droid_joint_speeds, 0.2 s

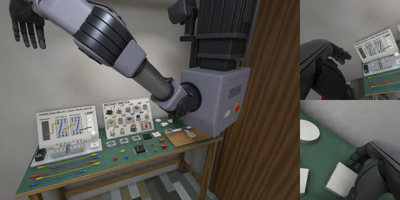R joints 18 13 71 -3 -55 26, 576 -418 18, 0 0 -100, 91 -42 0, 70, tips 15 4 125, 24 89 126, 5 89 126, -11 40 66, -27 38 59. L joints 12 129 59 -45 86 156, 371 564 739, 0 0 -100, -100 0 0, 96, tips 15 12 123, 26 -105 124, 5 -106 125, -16 -106 122, -40 -102 103. Torso joints 697. Base. Camera -294 642 746, 70 -62 -35, -66 -75 1

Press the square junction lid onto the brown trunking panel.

[0.01, 0.00, -0.03, 0.00, 0.03, 0.00, 0.28, 0.000, 0.000, 0.000, 0.000, 0.000, 0.000, 0.000, 0.000, 0.000, 0.000, 0.000, 0.000, 0.000, 0.000, 0.000, 0.00, 0.00, 0.00, 0.00, 0.00, 0.00, 0.00, 0.000, 0.000, 0.000, 0.000, 0.000, 0.000, 0.000, 0.000, 0.000, 0.000, 0.000, 0.000, 0.000, 0.000, 0.000, 0.000, 0.000, 0.000, 0.00]
